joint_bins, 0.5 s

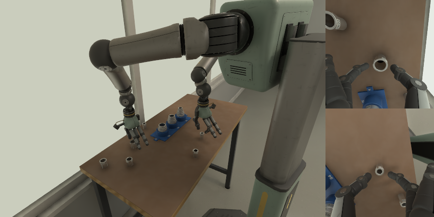R joints 73 7 -116 110 -69 -24 12, 298 -5 66, -2 0 -100, -100 0 2, 38, tips 0 -29 145, 23 103 129, 0 27 146, -23 103 129. L joints 83 46 -123 89 -53 -4 -47, 499 329 54, -2 0 -100, 100 1 -2, 50, tips 0 34 145, 23 -102 130, 0 -33 146, -23 -103 129. Torso joints 933. Base. Camera -272 716 645, 71 -55 -44, -63 -77 -5

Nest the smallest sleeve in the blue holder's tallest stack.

128 128 128 128 128 128 128 76 128 128 128 128 128 128 128 128 128 128 128 128 126 124 122 123 135 130 128 70 128 123 128 128 128 127 128 133 128 128 128 128 128 128 128 128
